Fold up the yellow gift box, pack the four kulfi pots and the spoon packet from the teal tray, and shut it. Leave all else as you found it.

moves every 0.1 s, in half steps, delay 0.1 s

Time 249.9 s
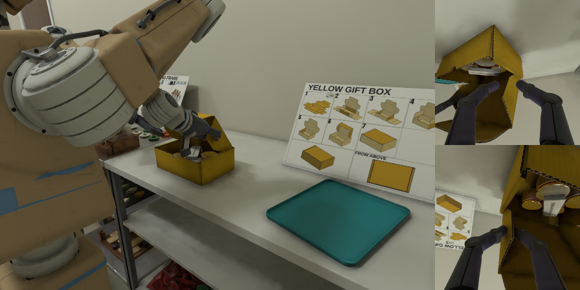C519 R494562439548554569414515549000t500493645i500507646e488480386 L446563469574562524469500595031t500525646i500477646e365488487

L464474532498542493500
L475470529494540495500t500504500i500495500
L496464520489536498500
L514458512482534503500t500504500i500495500e494482495
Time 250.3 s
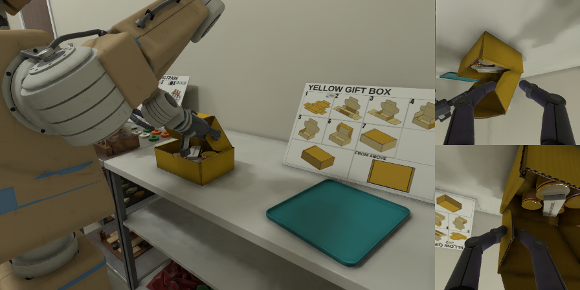C519 R494561440549554569414515549000t500493645i500507646e488480386 L440558475580560502496503600042t500530646i500471646e333499489

L522454508478534504500e518474500
L523452507478530504500t500504500i500496500
L525452508478530504500
L525454508478532504500t500504500i500496500
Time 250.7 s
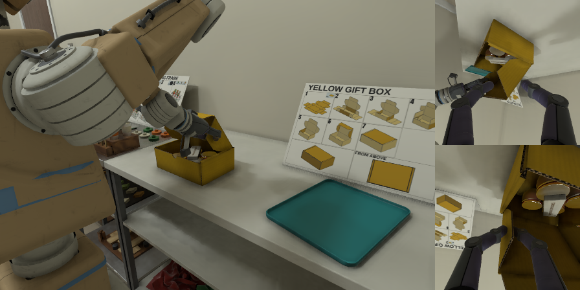C519 R494562440548554569414515549000t500493645i500507646e488480386 L444549477576560474518518597050t500534646i500467646e334495488

L526454507478532504500
L530456502479530506500t500504500i500496500
L538464490480526504500
L549476477485522502500
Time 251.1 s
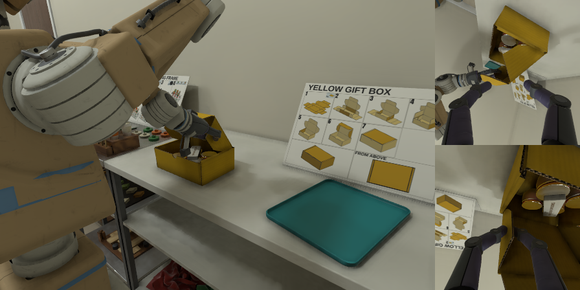C519 R494562440549554569414515549000t500493645i500507646e488480386 L450540478565557450537534586058t500538645i500463646e347492489

L558492458492512501500
L563506443497504500500
L562512438
L557512444t500499500i500502500
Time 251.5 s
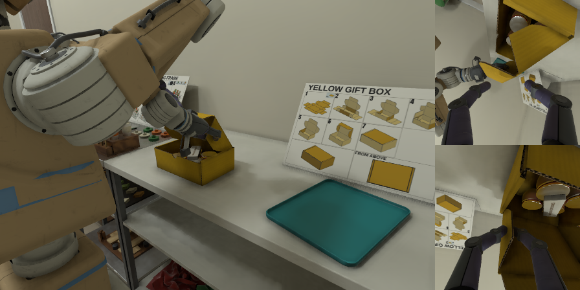C519 R494562440548554569414515549000t500493645i500507646e488480386 L462539469560554441544539581060t500539645i500462646e361493489

L537510461503500497500i500501500
L514508481505500494500
L499506492508500494500
L495504493509502492500i500501500
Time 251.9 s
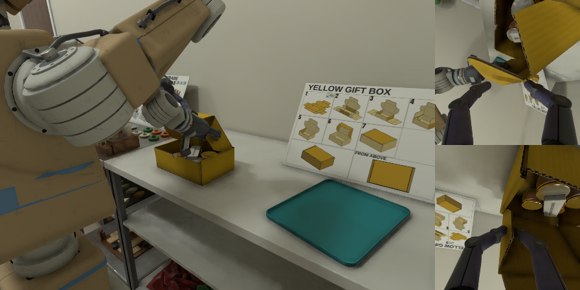C519 R494562439548554569414515549000t500493645i500507646e488480386 L469542462561554442545536581059t500538646i500463646e368495488

L495504493509502492500t500496500i500506499
L495506493509502492500t500500501i500501500
L494504495511502494500t500495500i500507499
L494504495511502494500t500499500i500501500
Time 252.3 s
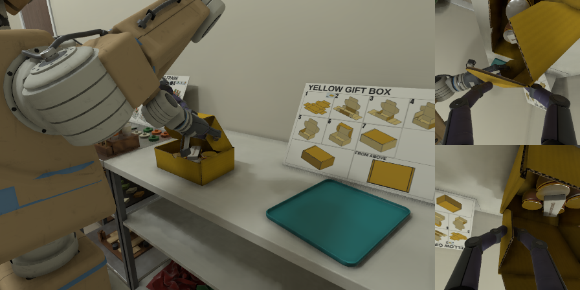C519 R494562440548554569414515549000t500493645i500507646e488480386 L468543462563555445548528583054t500537646i500466646e366495489

L495506493509502492500i500499501e496492499
L495506493509502492500i500498501e498496499
L495504493508502494500
L495504493507502495500
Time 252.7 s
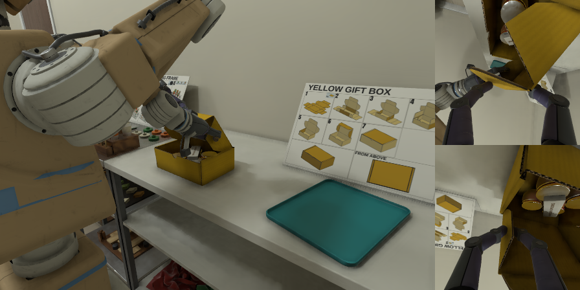C519 R494562439548554569414515549000t500493645i500507646e488480386 L467545461565555448551520584053t500535646i500466647e364494489

Lt500499500
L498500496503500500500
hold
hold
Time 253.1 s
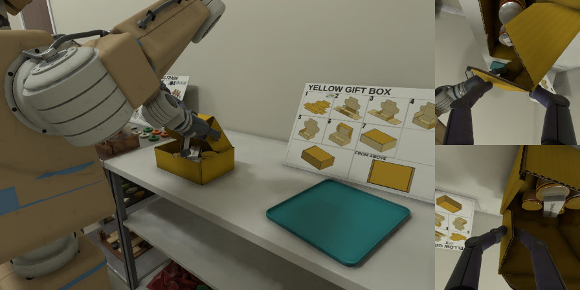C519 R494562440548554569414515549000t500493645i500507646e488480386 L467545461566556449551517584053t500535646i500465647e363494489

Rt500509497i500486493 L500498497500500500500
Rt500503499i500495498
Rt500499500i500501500 Lt500498501
Rt500497499i500503500
R498500499t500495500i500505500 Li500501500
Rt500488500i500512500
Rt500488500i500510500
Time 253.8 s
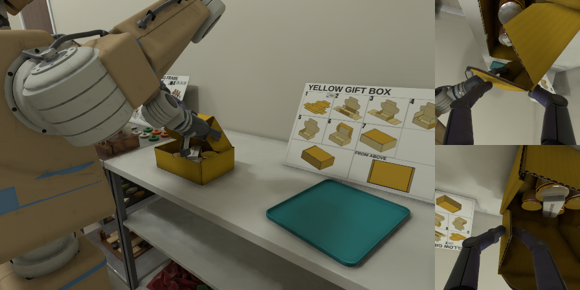C519 R493562440548554569414515549005t500488646i500510647e488480386 L467545461566556449551517584053t500535647i500465647e363494489

Lt500499499
Rt500499500
Rt500502500
R500498494
R496500489500496503500
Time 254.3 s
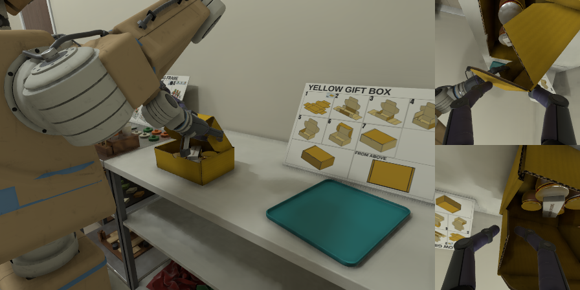C519 R493562440548555569414515549025t500478646i500520647e488480386 L467545461566556449551517584053t500535646i500465647e363494489

R493502481499490507500e530490478 Li500502499
R487504473498482514500e555488458
R485504466497478516500e589500437
R486504461497476516500e613518416
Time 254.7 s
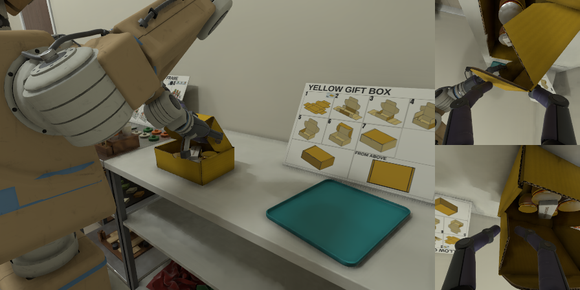C519 R492563437541557571410511542024t500479646i500520647e493478382 L467545461566556449551517584052t500535646i500466646e363494489

R490504460497474516500t500497500i500503500e632542385 Li500501500
R504496461499470513500e644570341
R523486462503466505500t500497500i500504500
R537478458504462501500t500496500i500505500
